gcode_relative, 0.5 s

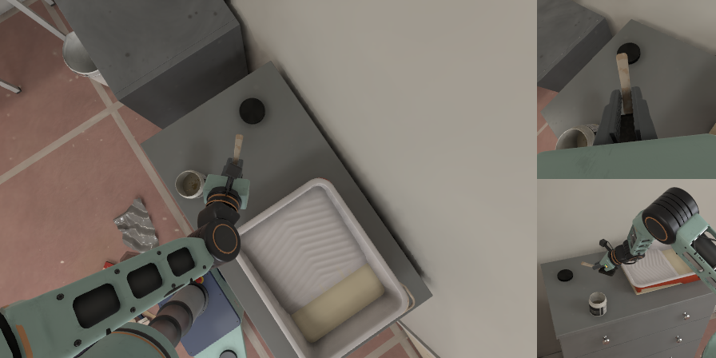R 338 -641 122, 58 -49 -65, -66 -75 -2, 14. Camera 218 -653 719, 6 -4 -100, -55 -83 0

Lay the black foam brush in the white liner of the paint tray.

G91 G1 X-111.8 Y-7.6 Z-3.6 A-1.0 B-1.9 C10.6 S0.0
